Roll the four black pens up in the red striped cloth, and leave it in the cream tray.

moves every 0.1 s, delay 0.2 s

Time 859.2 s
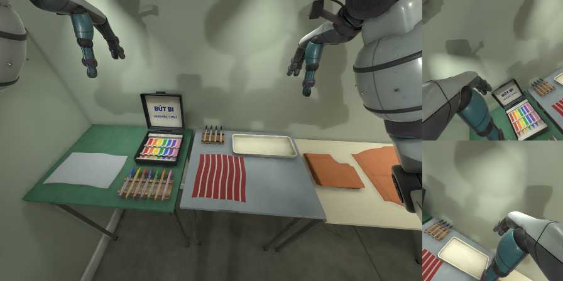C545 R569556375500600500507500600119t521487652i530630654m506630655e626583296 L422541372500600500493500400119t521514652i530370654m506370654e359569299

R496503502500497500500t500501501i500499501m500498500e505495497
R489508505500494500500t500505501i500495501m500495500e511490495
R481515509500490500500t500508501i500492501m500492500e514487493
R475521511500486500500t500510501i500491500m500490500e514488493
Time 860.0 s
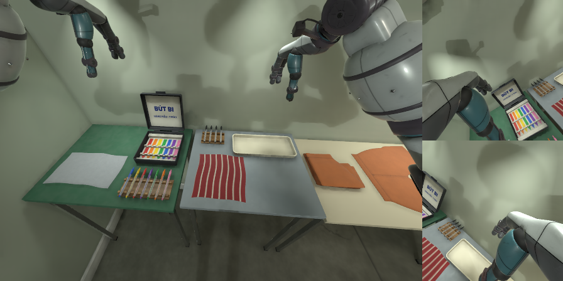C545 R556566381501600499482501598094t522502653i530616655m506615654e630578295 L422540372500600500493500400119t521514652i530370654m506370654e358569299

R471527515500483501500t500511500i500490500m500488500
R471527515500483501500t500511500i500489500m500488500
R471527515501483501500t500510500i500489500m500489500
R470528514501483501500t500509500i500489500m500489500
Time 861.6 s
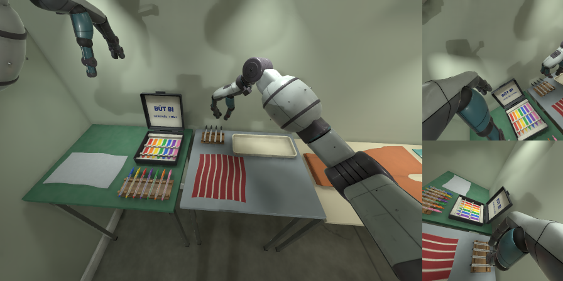C545 R508614404500600499408500539014t522541653i530574654m506575655e595595311 L422540372500600500493500400119t521514652i530370654m506370654e358569299

R475533515500487500500t499497501m500502500
R476533515500487500500m500501500
R477532514501488500500e468496511
R479529512501489500500
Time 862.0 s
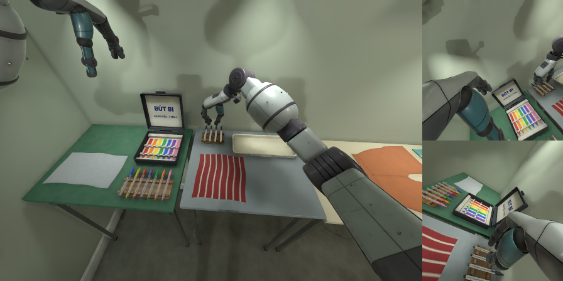C545 R497628410500600499402500521015t521540653i530575655m506576654e581596316 L422540372500600500493500400119t521514652i530370654m506370654e358569299

R484522509501492500500
R489516506501494500500
R495508503
hold
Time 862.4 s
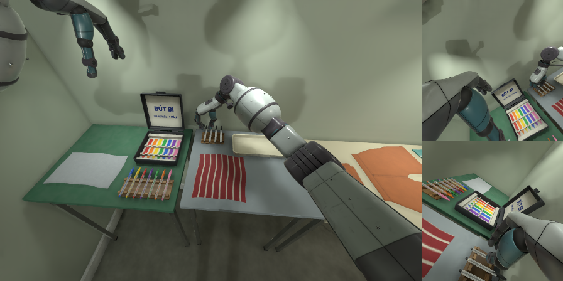C545 R490638414500600500400500508015t521540653i530575655m506576654e570594319 L422541372500600500493500400119t521514652i530370654m506370654e358569299

hold
hold
R499505500499500497500
R497510501499500495500
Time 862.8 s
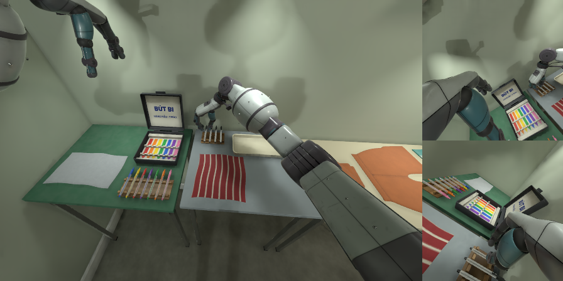C545 R490639414500600500400500507015t521540653i530575655m506576654e569594319 L422540372500600500493500400119t521514652i530370654m506370654e358569299

R496512501500500494500
R498512501500500494500
R498512500500500494500
R497512500500500494500
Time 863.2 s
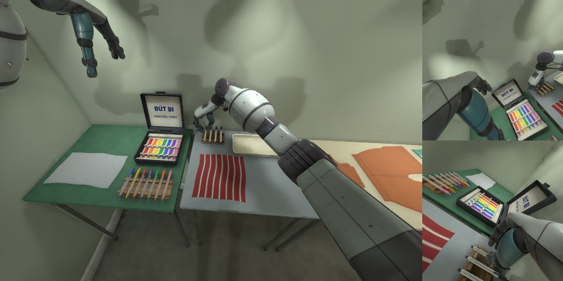C545 R489643415507600499401507507015t521540653i530575655m506576654e566593320 L422541372500600500493500400119t521514652i530370654m506370654e358569299

R497512500500500494500
R498511500500500494500
R499507500500500496500
R499502500
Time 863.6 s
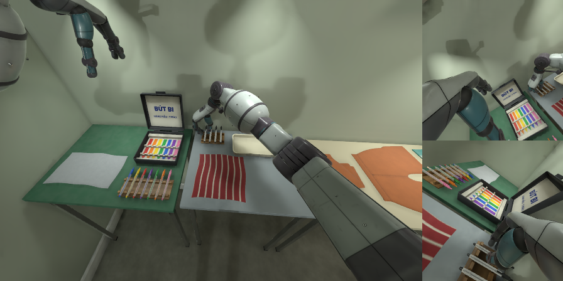C545 R489649415516599499402516507015t521540653i530575655m506576654e562592321 L422540372500600500493500400119t521514652i530370654m506370654e358569299

hold
hold
hold
R500503500
